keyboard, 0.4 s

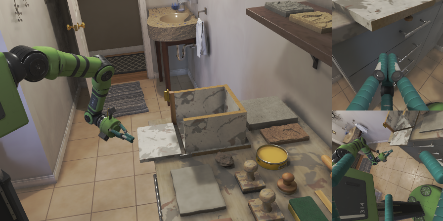R -383 282 476, 52 37 77, 75 24 -62, 102. L -210 731 1032, 77 20 -60, -45 -49 -75, 2. Camera 1594, -4 50 86, 100 8 0

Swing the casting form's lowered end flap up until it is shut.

L> d45 r3 s35 x2
